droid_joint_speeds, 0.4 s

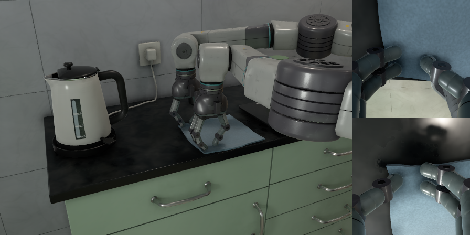R joints 111 10 -110 29 -72 86 -27, 790 -153 18, -2 -2 -100, -72 -69 3, 19, tips 0 -18 144, 12 18 146, -12 18 146. L joints 111 6 -97 74 95 -85 112, 684 -43 18, 1 2 -100, -72 -69 -2, 21, tips 0 19 145, 12 -19 146, -12 -19 146. Torso joints 133. Camera 459 710 437, 36 -84 -40, -92 -38 -3

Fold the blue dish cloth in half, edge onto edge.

[-0.01, 0.01, 0.00, 0.00, 0.00, 0.00, -0.01, 0.91, 0.000, 0.027, -0.008, 0.000, -0.022, -0.007, 0.000, -0.023, -0.008, -0.01, -0.01, 0.00, 0.00, -0.01, 0.01, 0.01, 0.90, 0.000, -0.028, -0.010, 0.000, 0.020, -0.007, 0.000, 0.020, -0.007, -0.001]
